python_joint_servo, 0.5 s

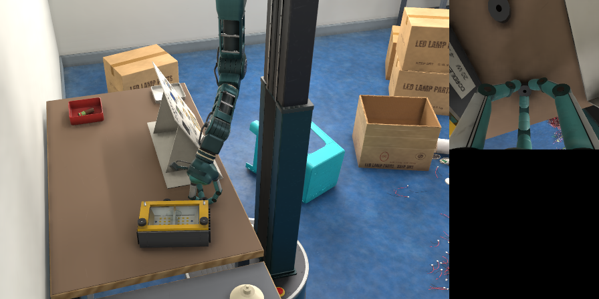R joints -65 -16 93 -28 -44 -135, 218 210 16, 0 0 -100, -83 -56 0, 18, tips 0 -15 152, 15 9 152, -16 10 151. Torso joints 844. Base. Camera 463 1443 1117, -20 -79 -58, -97 25 0
arm.servo_j([-1.132, -0.277, 1.616, -0.485, -0.771, -2.356])
arm.gripper.move(0.018)
arm.move_thumb(0.000, -0.015, 0.152)
arm.move_index(0.015, 0.009, 0.152)
arm.move_middle(-0.016, 0.010, 0.151)
torso.move(0.844)
base.move(0.000, 0.000, 0.000)

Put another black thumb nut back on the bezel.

arm.servo_j([-1.063, -0.264, 1.757, -0.389, -0.887, -2.512])
arm.gripper.move(0.003)
arm.move_thumb(0.000, -0.002, 0.146)
arm.move_index(-0.001, -0.001, 0.143)
arm.move_middle(-0.001, 0.000, 0.143)
